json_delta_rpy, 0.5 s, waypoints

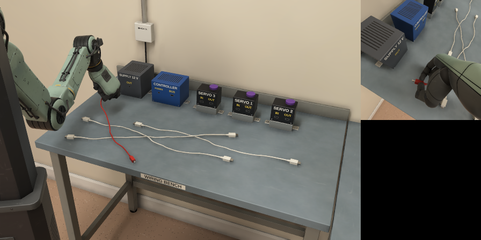R 672 -214 61, 47 30 -83, -37 -79 -49, 0, tips 21 42 129, 25 67 132, 8 54 76, -13 52 67. Base. Camera -805 -337 861, 84 -11 -54, -13 -99 0

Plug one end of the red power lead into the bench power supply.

{"arm": {"position": {"x": 42.0, "y": -70.0, "z": -9.8}, "rotation": {"roll": -0.1, "pitch": 0.2, "yaw": -11.0}, "thumb": {"thumb_x": 6.8, "thumb_y": 28.0, "thumb_z": -17.1}, "index": {"index_x": 6.0, "index_y": -27.2, "index_z": -21.2}, "middle": {"middle_x": 0.0, "middle_y": -0.5, "middle_z": 0.7}, "ring": {"ring_x": 0.0, "ring_y": 0.0, "ring_z": -0.1}}, "base": {"forward": 0.1, "left": 0.0, "turn_left": 0.0}}
